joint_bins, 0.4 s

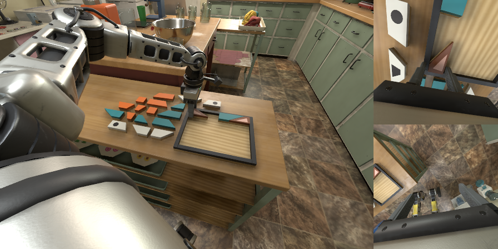R joints 109 40 -79 79 -79 115 -137, 479 -237 314, 0 0 -100, 0 -100 0, 110. L joints 100 54 -118 88 -83 71 -34, 483 326 39, 0 0 -100, -91 -42 0, 47. Torso joints 322. Base. Head 39 46. Camera 103 51 436, 54 44 -72, 63 -78 0

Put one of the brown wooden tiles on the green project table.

128 128 128 128 128 128 128 255 128 128 128 128 128 128 128 63 128 128 128 128 128 128
